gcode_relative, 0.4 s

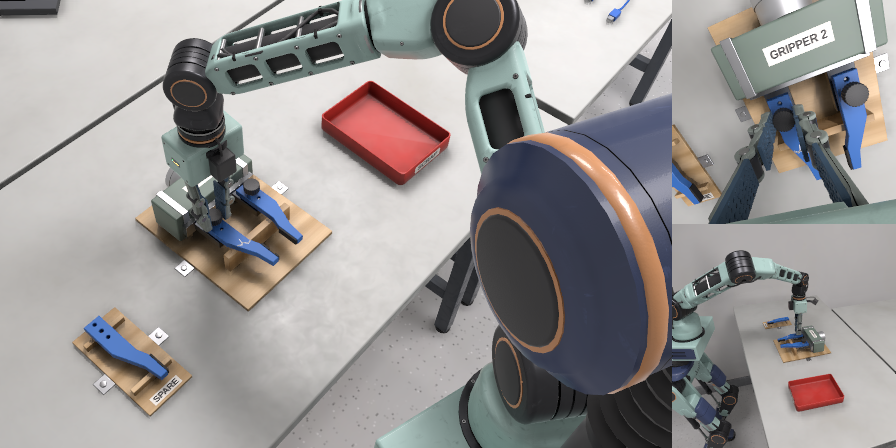R 546 155 937, 0 0 -100, 20 -98 0, 24. Base. Camera -110 398 1845, 48 -35 -81, -53 -84 5

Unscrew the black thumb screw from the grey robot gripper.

G91 G1 X0.9 Y0.2 Z4.1 A0.0 B-0.1 C15.4 S15.0
